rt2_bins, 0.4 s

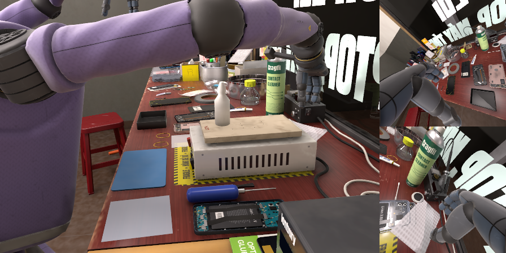R 690 -512 101, 0 0 -100, 100 3 0, 46, tips 16 9 106, 26 71 106, 7 71 106. L 500 -28 344, 0 0 -100, -100 0 0, 83, tips 17 11 104, 26 -92 107, 7 -92 107. Camera -69 -799 315, 69 64 -34, 66 -75 -6

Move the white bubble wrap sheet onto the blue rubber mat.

0 139 126 89 128 128 125 111 128 128 128 128 128 128 128 128 128 128 128 128 128 128 128 0 128 128 128 128 128 128 128 128 128
